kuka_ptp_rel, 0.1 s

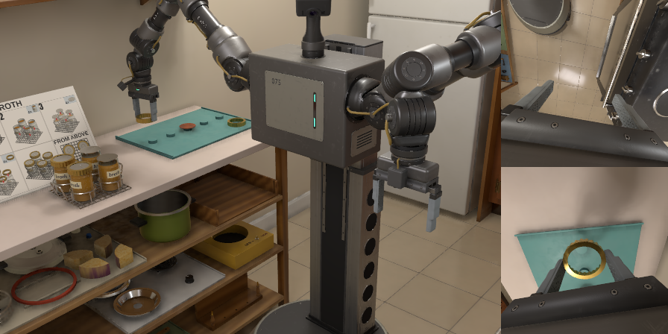R joints 3 133 -75 105 -16 28 -98, 139 -725 115, 0 0 -100, 19 -98 0, 72. L joints -10 125 11 117 -72 30 128, 375 510 228, 0 0 -100, 0 100 0, 110. Torso joints 690. Base. Camera 1330 1071 801, -64 -67 -39, -71 70 -4

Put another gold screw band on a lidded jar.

R: PTP_REL {A1 -2.13, A2 0.65, A3 3.88, A4 0.96, A5 -0.31, A6 -0.17, A7 -1.76}
R: GRIP(58.5)
L: PTP_REL {A1 -0.10, A2 0.03, A3 0.03, A4 -0.07, A5 0.04, A6 0.01, A7 -0.02}
